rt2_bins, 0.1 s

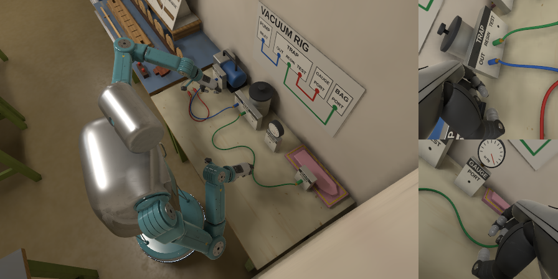R 432 -127 93, 12 1 -99, 99 2 12, 14, tips 17 26 106, 17 68 108, 6 43 74. L 488 357 92, 12 17 -98, -83 55 -1, 13, tips 17 -27 106, 18 -67 108, 6 -43 74. Base. Camera 198 -499 1179, 14 48 -87, 92 -38 -6

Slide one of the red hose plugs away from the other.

0 128 128 128 128 128 128 218 128 128 128 128 128 128 128 128 128 126 137 128 130 127 138 221 128 128 128 128 128 128 128 128 128 128 128 128
